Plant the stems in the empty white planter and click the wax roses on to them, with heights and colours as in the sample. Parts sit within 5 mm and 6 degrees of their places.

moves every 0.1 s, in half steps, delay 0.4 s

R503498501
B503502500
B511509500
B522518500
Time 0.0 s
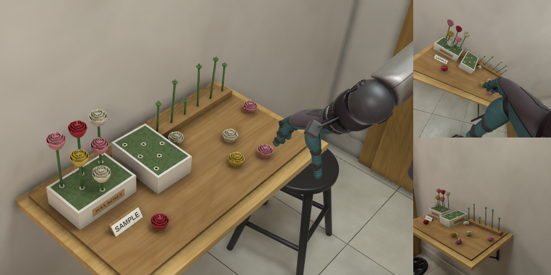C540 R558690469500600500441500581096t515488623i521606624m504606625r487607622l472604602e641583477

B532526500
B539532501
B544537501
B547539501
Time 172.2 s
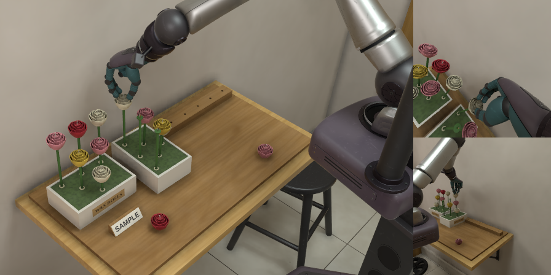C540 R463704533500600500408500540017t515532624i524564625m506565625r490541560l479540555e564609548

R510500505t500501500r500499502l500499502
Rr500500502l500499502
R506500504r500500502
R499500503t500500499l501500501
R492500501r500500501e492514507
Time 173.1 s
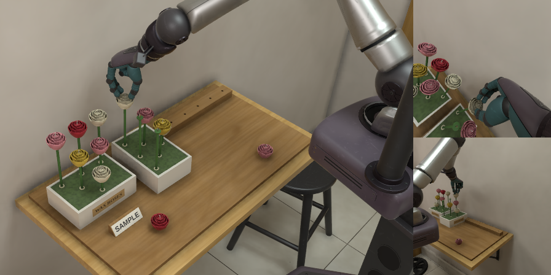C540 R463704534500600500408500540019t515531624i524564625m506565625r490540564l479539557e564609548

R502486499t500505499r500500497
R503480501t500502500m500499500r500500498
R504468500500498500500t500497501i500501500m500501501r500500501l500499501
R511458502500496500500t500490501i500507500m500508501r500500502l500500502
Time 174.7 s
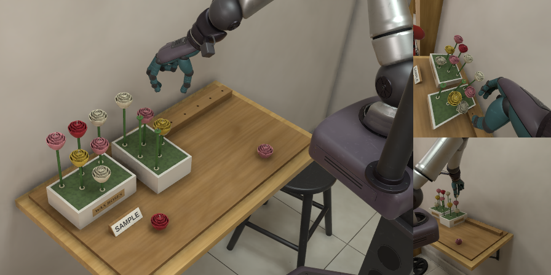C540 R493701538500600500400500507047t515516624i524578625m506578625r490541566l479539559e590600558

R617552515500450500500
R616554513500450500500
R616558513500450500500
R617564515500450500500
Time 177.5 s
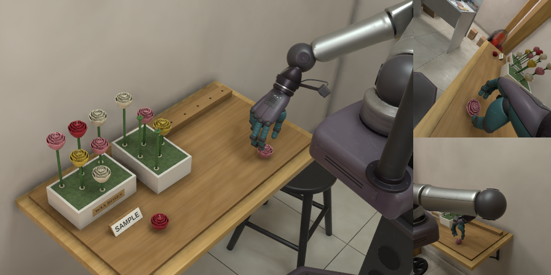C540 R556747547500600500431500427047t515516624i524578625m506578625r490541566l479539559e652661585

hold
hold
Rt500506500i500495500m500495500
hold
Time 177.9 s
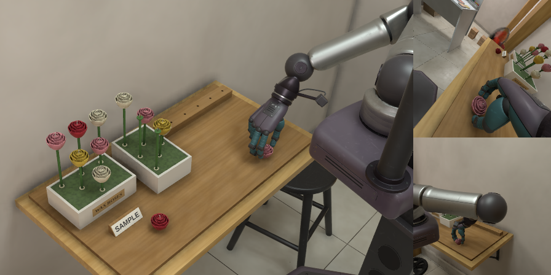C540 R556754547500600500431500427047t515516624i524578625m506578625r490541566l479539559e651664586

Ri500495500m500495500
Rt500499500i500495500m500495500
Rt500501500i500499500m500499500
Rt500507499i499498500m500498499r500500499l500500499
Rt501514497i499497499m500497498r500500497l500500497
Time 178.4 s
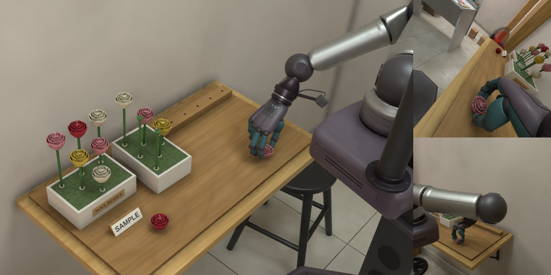C540 R556754547500600500431500427039t515520624i524574625m506574625r490541566l479539559e651664586

Rt501516497i499494499m500494498l501500497
R501496497t501513497r500500497
R499480498t501513497i499492498m500492498r500500497l501501498
R494458496l501501498
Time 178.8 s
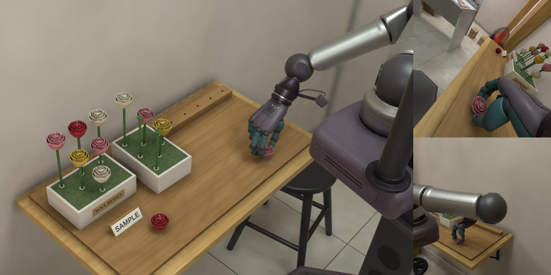C540 R556754547500600500431500427037t515520624i524572626m506572625r490541566l478539559e651664586

R473432485500502500500r500500497l500500498e483460507
R446412472m500494498l500500498e455452516
R422402459500504500500r500501497l500500498e425442523
R406400453500506500500e402434523
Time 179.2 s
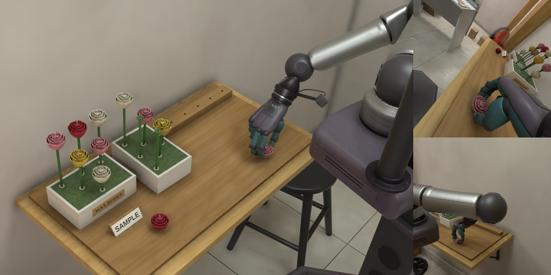C540 R556753547500600500431500427035t515522624i524573625m506572625r490540562l479540556e651664586

R398402447500508500500l500501498e392432520
R393404445500508500500r499501498e383430513
R390406444500508500500e380432506
R390408442501510502500e378434496
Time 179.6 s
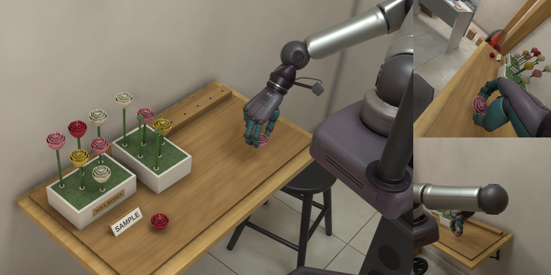C540 R550741544500600500430500428035t515522624i523572625m506571625r490541559l479540553e645657587

R387412441499510503500
R387414441499510503500
R387416441500508500500
R385416442500508500500
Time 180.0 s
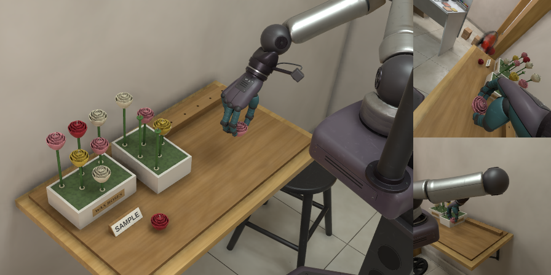C540 R533726536501600500427501431035t515522624i523572625m506571625r490542556l478541551e627646590

R385420442500508500500e387458462
R382422441499508503500e390468459
R385432442501508502500e391476457
R391444446
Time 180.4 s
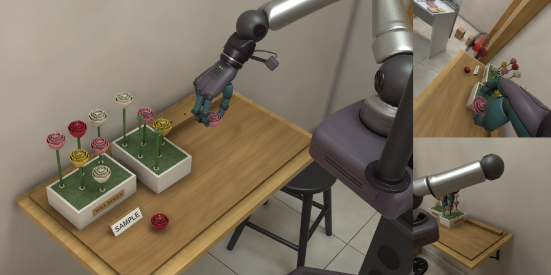C540 R515712527500600500424500435035t515522624i523572625m506571625r490542556l478541551e608636588

R417472457501504502500
R446498472
R475508484
Rt500514498r500501500l500501500
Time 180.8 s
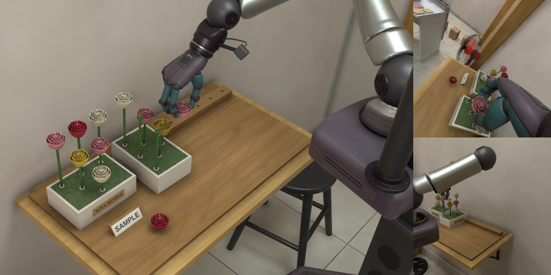C540 R496700518501600500421500439035t515522624i523572625m506571625r490542556l478541551e590629581

hold
R502500499
R502500499
hold
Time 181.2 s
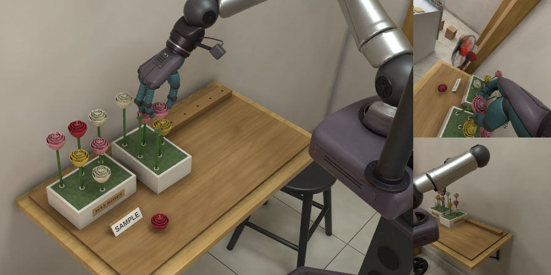C540 R485698513500600500420501440035t515522624i523572625m506571625r490542556l478541551e579629576

hold
hold
hold
R504510500
R506522500
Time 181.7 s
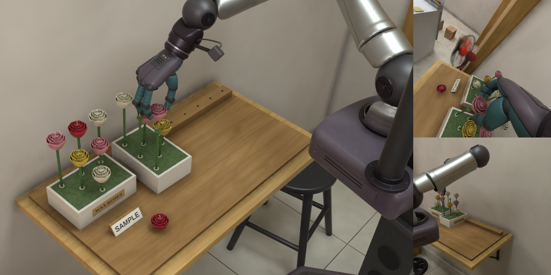C540 R484699512500600500420500440035t515522624i523572625m506571625r490543556l478542551e579629576

R506534500
R506536498
R504530499
R504522499
R504514499
R504512500
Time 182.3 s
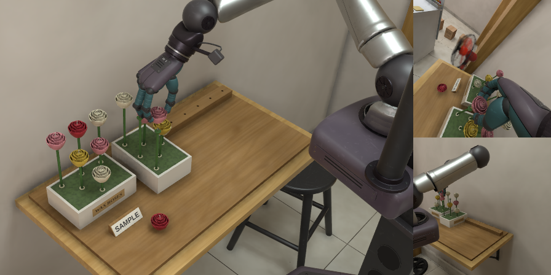C540 R484701513500600500420500440035t515522624i523572625m506571625r490543556l478542551e578630576

R499510503
R495508504
R495504504t501515497i500494499m499494499
hold
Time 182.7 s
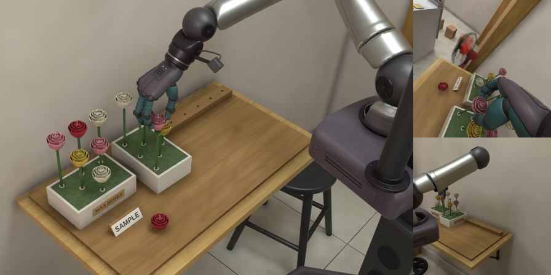C540 R484706512500600500420500440035t515522624i523572625m506571625r490543556l478542551e577631576

hold
hold
hold
Rt500507498i500497499m500497499
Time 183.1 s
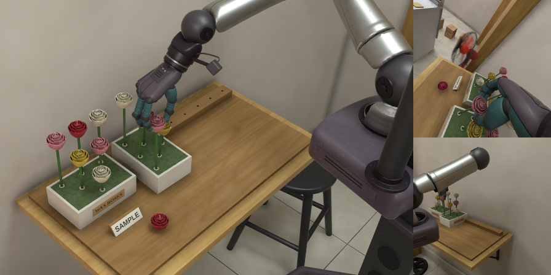C540 R484707513500600500420500440035t515522624i524572625m506572625r490543556l478542551e577632577

Rt500499500i500499500m500499500
Rt500498500i500502500m500502500
Rt500496500i500504500m500504500
Ri500504500m500504500
Rt500497500
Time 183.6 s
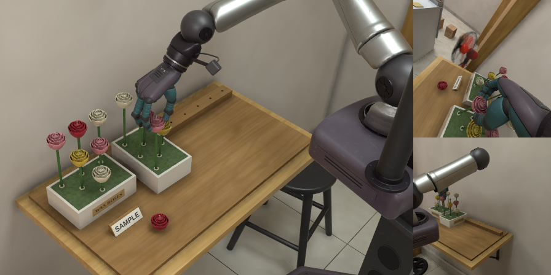C540 R484708513500600500420500440036t515522624i524572625m506572625r490543556l478542551e576632577

Rr500498504l500500503
Rr500499504l501498505
R502488499r500500505l501497506
R502470499i499500500r500499505e505498502
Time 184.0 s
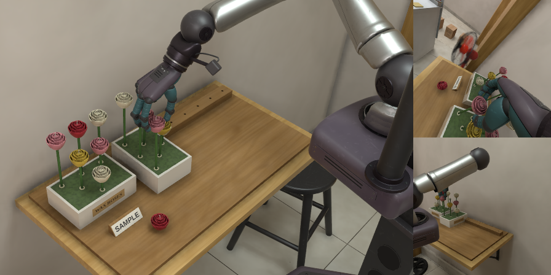C540 R483708513500600500420500440044t515517624i524576625m506576625r490543556l478542551e576632577

R502460499m501500500r500499505l500500502
R504468499r500499503l500500502
R504480499r500500502
Rt500501500
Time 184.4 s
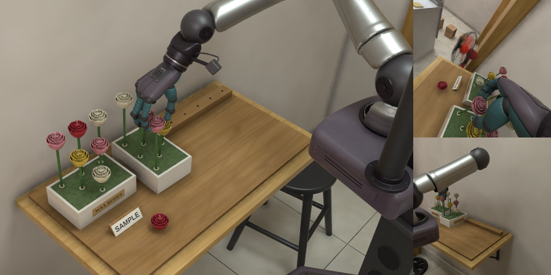C540 R483707513500600500420500440045t515516624i524577625m506577625r490542561l479540557e576632577

hold
hold
Rt500512500i500489500m500488500
hold
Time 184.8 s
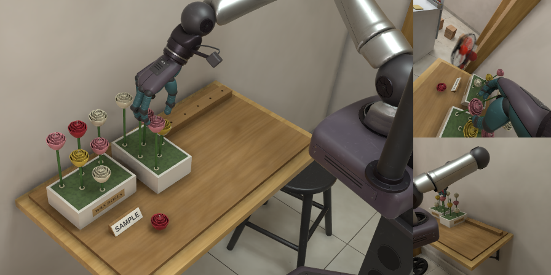C540 R483702513500600500420500440045t515516624i523577625m507576625r490540566l478539559e577631577

Rt500504500i500496500m500499499
Rt501505499i500498500m499498499r500500499
Rt500503500i500497500m500497500r500499500
Rt500503499i500498500m500497500r500500499
Rt501508498i500496499m500495499r500500498l501500498
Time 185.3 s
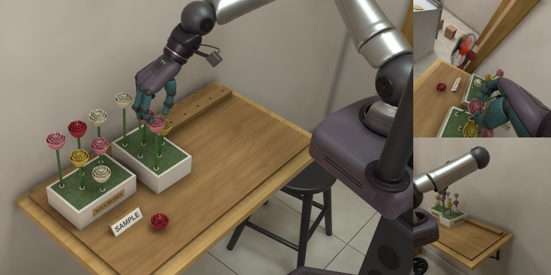C540 R483702513500600500420500440027t515525625i523568625m507567626r490540566l478539559e578631577

Rt500502500i500499500m500499500r500500501l501500500
Rt500505499i500497499m500497499r500500499l500500499
Rt499495501i500502500m500501500r500500501l500500501
Rt500496501i500501501m500501501r500500501l500500501
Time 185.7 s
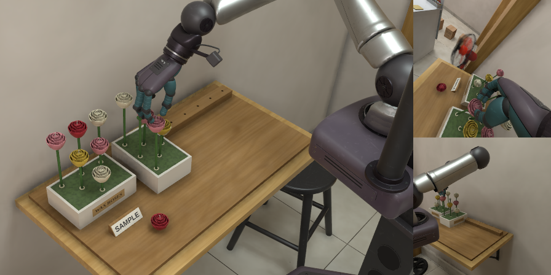C540 R483702513500600500420500440021t515529624i523566625m506565625r490540566l478539559e578631577

Ri500501501
hold
hold
R504502500
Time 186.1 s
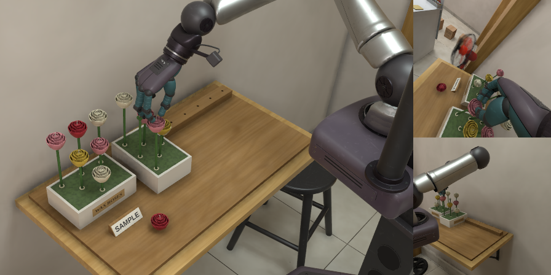C540 R483702513500600500420500440015t515533623i523563624m506563624r490540565l479539558e578631577

R504506500
R507512502
R509518501
R508522499
R508526499
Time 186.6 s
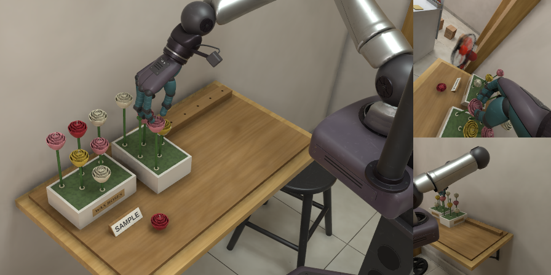C540 R484702513500600500420500440020t515529624i523565625m506564626r490540566l479539559e578631577

R506524500t499501500
hold
Rm500497499
R504516500t500505499i500498499
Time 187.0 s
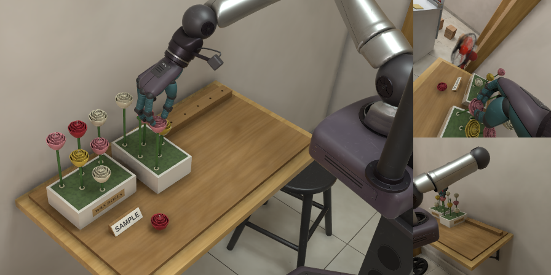C540 R484704513499600500420500440021t516528624i523565625m506565626r490540566l479539559e578631577

R504504500t501509498i500496499m500495498r500500498l500500498
R504494500r500500497
R503492501l501500497
R503492501r500501498
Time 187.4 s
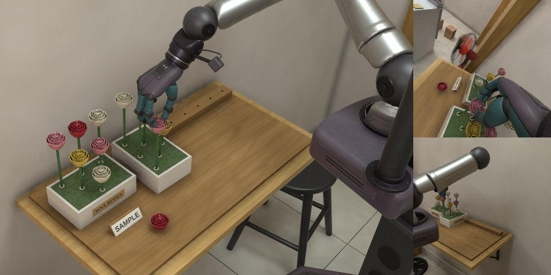C540 R484705513499600500420499440023t515527624i524565625m506567626r490540566l479539559e577631577

Rt500507499r500501498l500501499
hold
Rt500505499l500500499
Ri499497499m500496499
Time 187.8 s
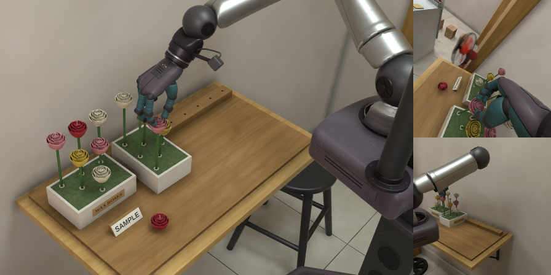C540 R484705513500600500420500440021t515529624i524564625m506566625r490540563l479539557e578631577

Rr500500499
Rr500501498l500501499
Ri500499500m500498500l500501498
R506500500t500502499m500499500
Rt500501500i500501500l501500500
Rt500499500r500500501l501499501
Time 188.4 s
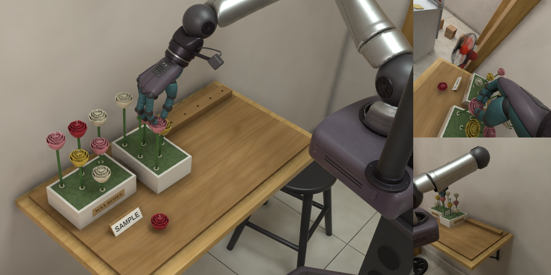C540 R484704513500600500420500440016t515531624i523561624m506564625r490541561l478540555e578630577

Rm500500501r500499502l500499502
R499500498r500499502l500499502
R493500498t500501500m500499500l500500502
Rm500499499
R496500500
R500496500
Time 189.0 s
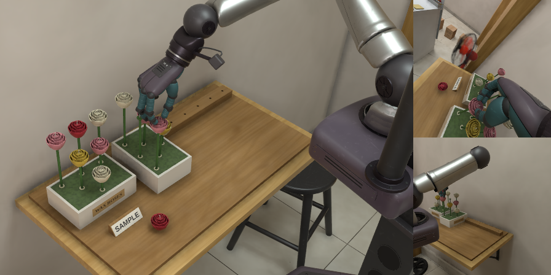C540 R485704513500600500420500440017t515531624i523562625m506564625r490541561l479540555e578630577

R502492499
R502486499t500501500
R502482499
R504472499t500497501i500503501m500503501r500500501e504498500
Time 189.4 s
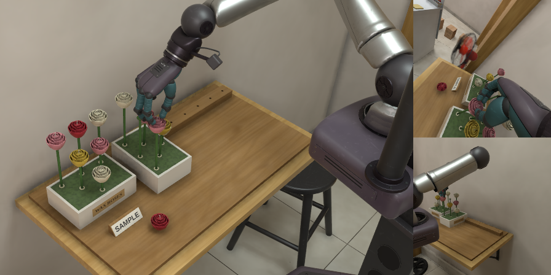C540 R484704513500600500420500440017t515531624i523562625m507564625r490541562l478540557e577631576

R505464492t500489501i501510501m500510501r500500502l500500502
R510472464t500485501i500514501m500514501l501499503
R514490432t500488500i500511500r500500502
R517522401r500500502l500500501
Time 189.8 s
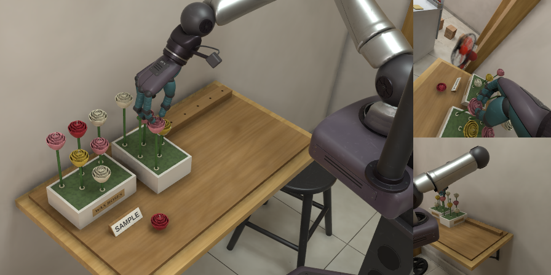C540 R483703513500600500420500440016t515532624i523563625m506563625r490541562l478540557e577630576

R520548385500502500500e444468444
R521574382
R521592389
R519608405498500501500
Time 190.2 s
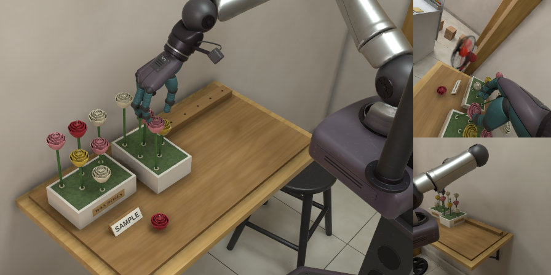C540 R484699509500600500420500440042t515518625i523576626m507576626r490541564l479539559e577627574

R518620418e420498422
R515630438e419522430
R513632456e424546448
R509616473
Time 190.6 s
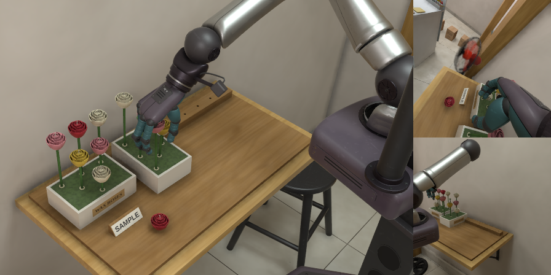C540 R487709491500600501419501441046t515516625i524577625m507578626r490541566l478539560e567622565

R507592484
R504558494
R504530499
hold
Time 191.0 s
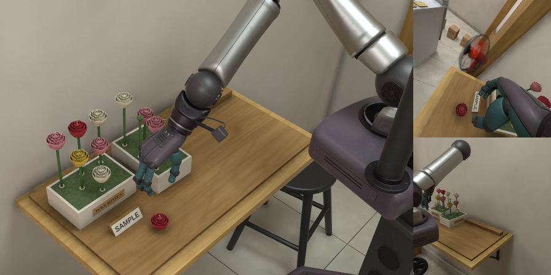C540 R488729480500600500419500441046t515516625i524577625m507578626r490541566l478539560e555624554

hold
hold
hold
hold
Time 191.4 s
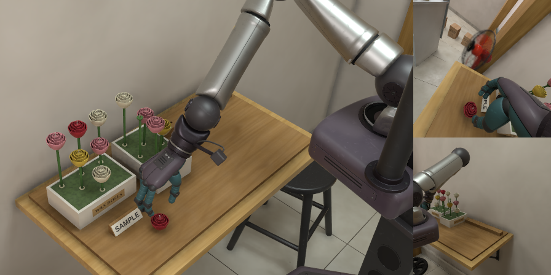C540 R489741478500600500420500441046t515516625i524577625m507578626r490541566l478539560e549633553

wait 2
R502512499
R501528502
R501548502
R503558501
R503558501
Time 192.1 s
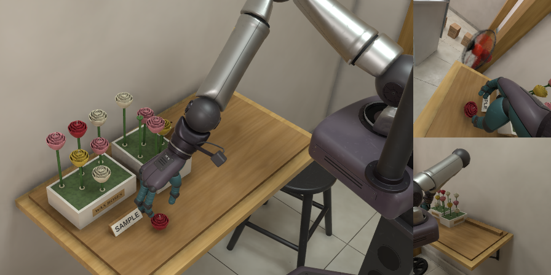C540 R489741478500600500420500441046t515516625i524577625m507578626r490541566l478539560e549634553

R503548501
R502532499
hold
hold
